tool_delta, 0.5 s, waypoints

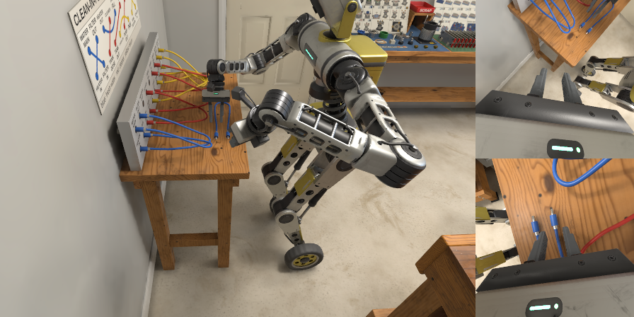R -58 746 1020, 2 88 -47, -100 1 -3, 31. L 28 521 622, -32 83 47, 83 0 56, 31. Base. Camera 1590, 3 69 73, 100 -4 0

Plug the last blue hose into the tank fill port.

R503502548500500500496 L500500500 B500500500
